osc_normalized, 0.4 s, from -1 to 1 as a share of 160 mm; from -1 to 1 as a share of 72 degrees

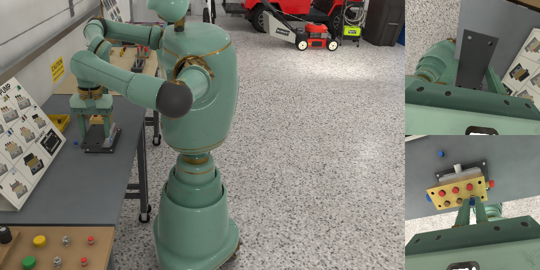R 370 -13 1010, 0 1 -100, -21 -98 -1, 13. L 398 320 1053, 0 0 -100, 98 -21 0, 58. Base. Camera 331 1276 1567, -24 -84 -49, -97 25 4

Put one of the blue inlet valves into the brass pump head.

[-0.001, 0.004, -0.011, 0.000, 0.000, 0.000, 0.86, 0.000, 0.000, 0.000, 0.000, 0.000, 0.000, 0.41, 0.000, 0.000, 0.000]
